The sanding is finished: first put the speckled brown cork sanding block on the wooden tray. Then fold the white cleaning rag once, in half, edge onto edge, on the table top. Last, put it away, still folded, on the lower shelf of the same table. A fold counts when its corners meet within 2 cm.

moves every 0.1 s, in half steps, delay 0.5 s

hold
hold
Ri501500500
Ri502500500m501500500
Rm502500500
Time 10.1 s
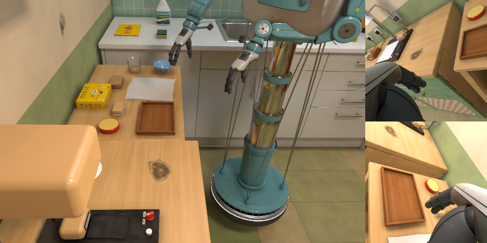C535 R507628553500600500432500427096t515488623i524605624m506606625e556549628 L561629495500600500569500573096t515512623i521394624m504394625e649570497

Rm502500500
hold
Ri501500500
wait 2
R490496503500502500500 L507500492
R478490509500506500500t500501500i500499500m500499500 L519500481
R456482516500512500500 L539500461
R436472526500518500500t500502501i500498501m500497500 L557500442
R416464532500522500500i500499501m500498500 L570502430
R409460535500524500500t500502501i500498501m500498500 L576502423e577490445
R407460535500526500500 L578500420e579484441
R407460535500526500500i500501500 L578500420e576478442
R406460536502526501500t500503501i500501500m500499500 L580500420e575472446
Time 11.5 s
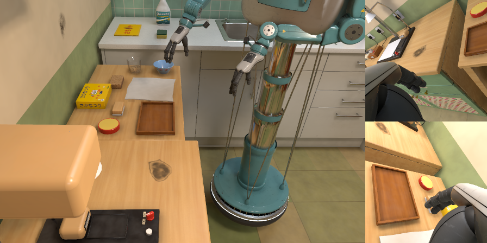C535 R498624556500600500426500433096t515489623i524604625m506605625e553547628 L568629488500600500568500573096t515512623i521394624m504394625e657570492

R404458538502526501500t500508502i500498501m500496501 L580502420e572466447
R404460536499526502500t500501500i500499500m500499500 L577502421e568462448
R406460536499526502500t500508501i500496501m500496500 L571500426e560458451
R406460536500526500500t500498499i500501499m500499499 L560500439
R406458536502526501500t500503500i500502499m500497500 L543500456
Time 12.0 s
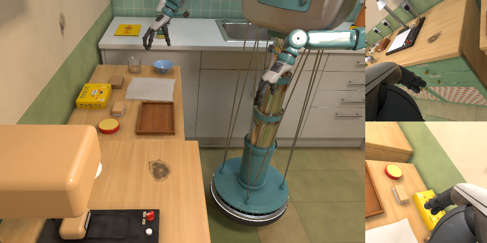C535 R474614566501600500413500451096t515492624i524603625m506603625e542543628 L589629467500600500569500573096t515512623i521394624m504394625e678566478

R406460536502526501500t500511501i500499500m500494500 L526500475
R407460535500526500500t500498499i500503498m500499500 L510500491
R407462535499526502500t500495499
R414464533501524503500t500493499i501506498m500502500
R429468527502520501500i501505498
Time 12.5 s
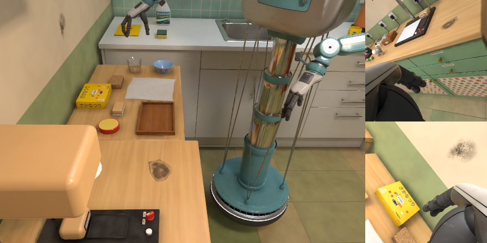C535 R451604574501600499404500471086t516497625i523597627m506599625e533540625 L605629451500600500569500573096t515512623i521394624m504394625e690557468

R450478520502514501500i501504498
R471488511i500505498
Rt500507501m500496500
Rt500501500i500507498m501500500
Rt500499499i500504498m500501500
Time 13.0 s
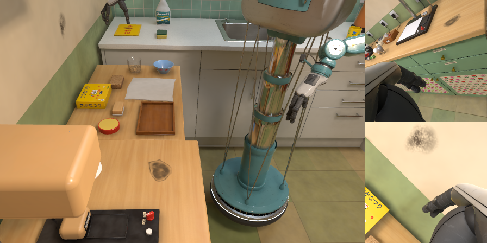C535 R426593584501600500400501495085t515496625i524595627m506598625e517535613 L607629449500600500569500573096t515512623i521394624m504394625e693555466

R500500500500502500500i501503498
hold
Rt500499500i501504498
Ri500504498
R500506500i500505498e502506501 L501506498e502508507
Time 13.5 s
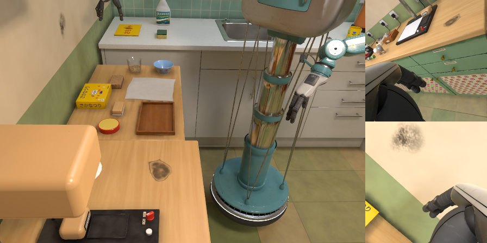C535 R423592585500600500400500498084t515498625i523597627m507597625e515534611 L607629449500600500568500573096t515512623i521394624m504394625e693555466

R500514500i500505498e502518501 L501516498e503522516
R500526500i501505498e503530499 L500526500e503534520
R500536500i501505498e501540498 L499534502e501544520
R500544500e501548496 L499544502e501550522
R500552500i500504498e502552494 L500552500e498554523
R500554500i500504498e502550494 L501554498e496552522
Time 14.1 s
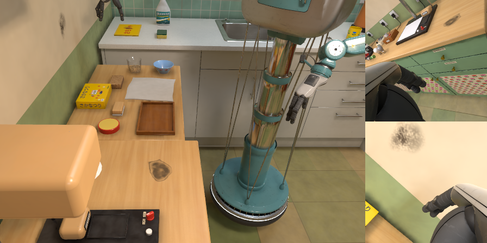C535 R423593585500600500400500499085t515496624i523595627m506597625e515536610 L607631448500600500569500573096t515512623i521394624m504394625e693557468

R500548500i500504498e501546496 L500548500e498548516
R498542499i500504498e501544498 L500542500e500546513
R500542500i500504498e501546498 L500542500e500546511
R500544500i501504498e501546498 L500544500e500546513
R500542500i501504498e502544501 L499542502e500544511
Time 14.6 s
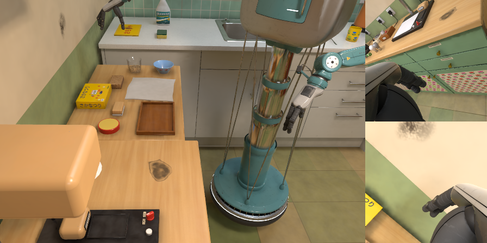C535 R423604585500600500400500499085t515496624i524596627m506597625e515546610 L607642449500600500569500573096t515512623i521394624m504394625e693567472

R500542500i501505498e500544500 L500542500e499544510
R500540500i500505498e500544500 L500540500e499544510
R501544498e501544498 L500542500e499544510
R500542500i500504498e500544500 L500540500e499544510
R500542500i500504498e500544500 L500542500e499544510
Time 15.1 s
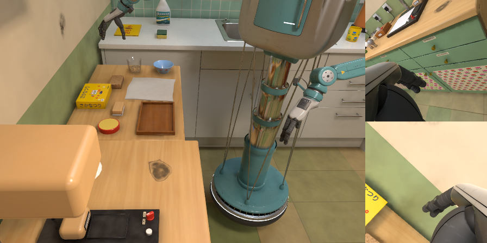C535 R423617585500600500400500499085t515496624i524596627m506597625e515560609 L607655449500600500569500573096t515512623i521394624m504394625e692582476

R500540500i501504498e500544500 L500540500e499544508
R500540500i501504498e502544501 L500540500e499544508
R500544500i501504498e500546500 L500544500e498546512
R500546500i500504498e500546500 L500546500e497546514
R500544500i500504498e500546500 L500544500e498546512
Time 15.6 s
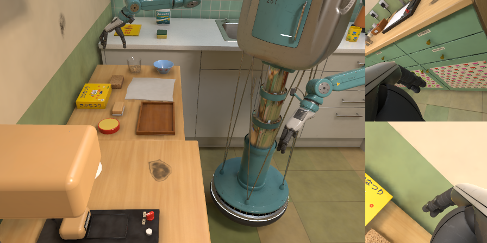C535 R422628585500600500400500499085t515496624i523596627m506597625e515572609 L607665449500600500569500573096t515512623i521394624m504394625e692594479

R500542500i500504498e500546500 L500542500e498546512
R500542500i500504498e500548500 L500542500e497546514
R500540500i500504498e502546501 L500540500e497546514
R500534500i500505498e501544503 L500534500e499544515
R500524500i501505498e501536503 L500526500e499536515
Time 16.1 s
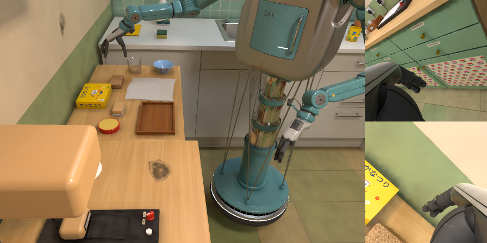C535 R423639585500600500400500499085t515496624i524596627m506597625e515584609 L607677449500600500569500573096t515512623i521394624m504394625e692606482

R499514502e500522500 L500514500e496522516
Ri501504498e501510498 Le497508514
R500500500i500504498
Ri500504498 L500502500
Ri500504498
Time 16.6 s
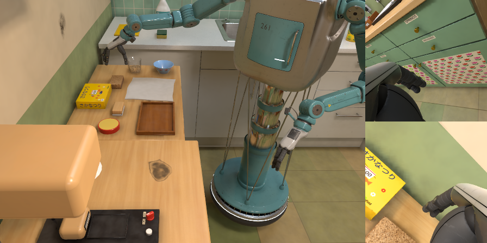C535 R423649585500600500400500499085t515496624i523596627m506597625e516595609 L607686449500600500568500573096t515512623i521394624m504394625e691617485

Ri500504498
R500502500i500504498
R498514499i501504498
R498530499500498500500i501504498
R496552499i501504498
R494570498499498502500i500505498
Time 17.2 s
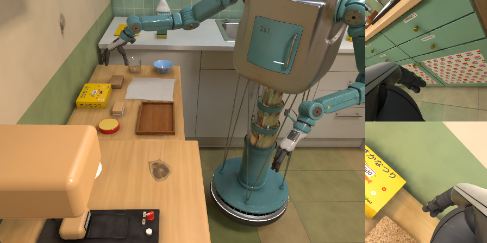C535 R423649585500600500400500499085t515496624i523596627m506597625e516596609 L607687449500600500569500573096t515512623i521394624m504394625e691618487

R494572498i500505498
R496564499
R498550499
R500544500
R500538500
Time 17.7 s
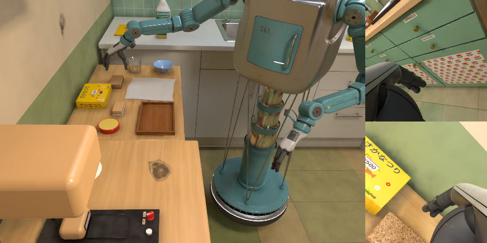C535 R422657585500600500400500498085t515496624i524596627m506597625e515598606 L607687449500600500568500573096t515512623i521394624m504394625e691618487

R500534500
R500520500
R500508500
hold
Rt500502500i500505498m500498500
